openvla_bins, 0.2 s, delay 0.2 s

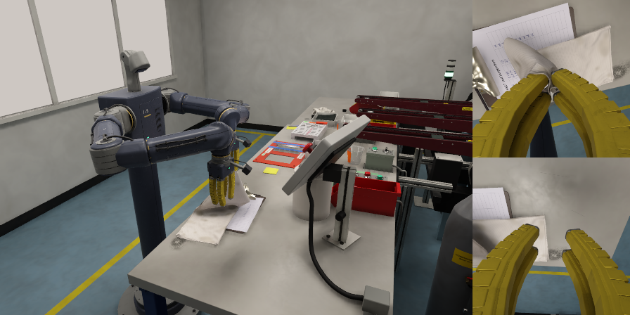R -46 150 1146, 3 92 39, -46 36 -81, 32. L -25 66 1375, 4 98 20, -48 20 -86, 2. Camera 1661, -3 -92 -38

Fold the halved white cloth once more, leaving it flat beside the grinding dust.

113 146 104 128 125 126 70 125 149 109 114 128 125 0
